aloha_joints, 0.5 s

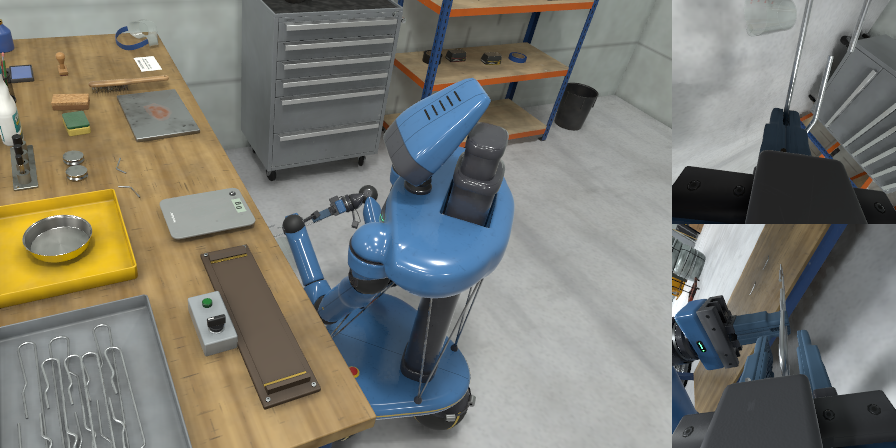R joints 50 -7 135 67 -101 -10, 417 -302 503, 74 52 -42, 18 -76 -62, 28. L joints -42 23 100 24 -80 89, 471 -252 468, 20 -72 -67, 59 -46 67, 4. Torso joints 132. Camera -113 1382 1879, 20 -76 -62, -94 -34 11
[-0.728, 0.401, 1.740, 0.418, -1.401, 1.550, 0.05, 0.867, -0.124, 2.359, 1.168, -1.767, -0.172, 0.30, 0.132]

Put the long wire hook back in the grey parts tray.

[-0.729, 0.401, 1.742, 0.415, -1.400, 1.549, 0.01, 1.050, -0.095, 2.401, 1.296, -1.925, -0.152, 0.60, 0.132]
